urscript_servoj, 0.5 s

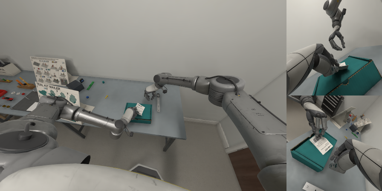R joints 78 17 -90 65 113 -44 -50, 652 92 154, 1 -7 -100, -16 99 -7, 10, tips 16 37 134, 25 64 136, 6 63 135, -11 64 132. L joints 36 55 -89 123 135 72 -67, 514 172 118, 62 -20 -76, -77 7 -64, 0, tips 17 -42 134, 25 -54 136, 6 -57 134, -11 -51 131. Torso joints 916. Base. Head 14 49. Camera 133 21 792, 64 16 -75, 25 -97 0
servoj([1.3607, 0.2983, -1.5746, 1.1310, 1.9797, -0.7736, -0.8810]) # right
rq_move(231) # right
set_thumb([0.016, 0.037, 0.134]) # right
set_index([0.025, 0.064, 0.136]) # right
set_middle([0.006, 0.063, 0.135]) # right
set_ring([-0.011, 0.064, 0.132]) # right
servoj([0.6349, 0.9516, -1.5510, 2.1488, 2.3619, 1.2486, -1.1647]) # left
rq_move(255) # left
set_thumb([0.017, -0.042, 0.134]) # left
set_index([0.025, -0.054, 0.136]) # left
set_middle([0.006, -0.057, 0.134]) # left
set_ring([-0.011, -0.051, 0.131]) # left
set_torso([0.916])
set_base([0.000, 0.000, 0.0000])
set_head([0.2481, 0.8489])

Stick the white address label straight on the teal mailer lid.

set_index([0.025, 0.064, 0.135]) # right
set_middle([0.006, 0.064, 0.135]) # right
servoj([0.5628, 0.9257, -1.5162, 2.1111, 2.2504, 1.2809, -1.0265]) # left
set_thumb([0.015, -0.046, 0.133]) # left
set_index([0.024, -0.052, 0.135]) # left
